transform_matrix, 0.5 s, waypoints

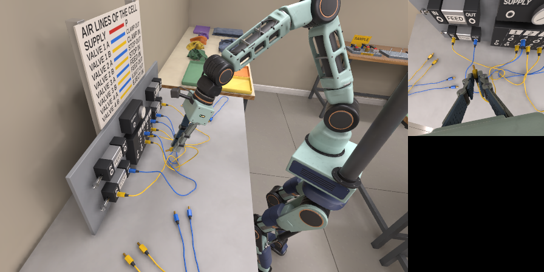R 404 450 198, 22 34 -91, 84 -54 0, 13. Base. Camera 3 850 692, 46 -63 -62, -76 -64 8
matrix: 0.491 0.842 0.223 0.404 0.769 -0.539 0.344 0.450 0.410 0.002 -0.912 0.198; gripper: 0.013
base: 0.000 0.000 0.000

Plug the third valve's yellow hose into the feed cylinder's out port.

matrix: 0.697 0.571 0.434 0.452 0.487 -0.821 0.298 0.529 0.527 0.004 -0.850 0.209; gripper: 0.000
